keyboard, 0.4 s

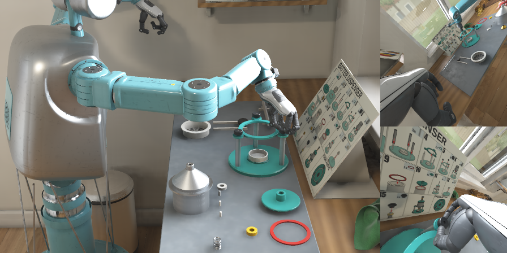R 254 734 1412, 0 100 1, 62 0 -78, 10, tips 17 29 107, 18 64 108, 7 45 63. L -157 592 1976, -1 100 0, -95 -1 30, 20, tips 17 -23 106, 17 -71 108, 6 -44 74. Base. Camera 865, -1 45 89, 100 3 0

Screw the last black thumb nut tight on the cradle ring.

R> f1 q6 thumb 0 -4 2 index -1 8 3 middle 0 -1 2
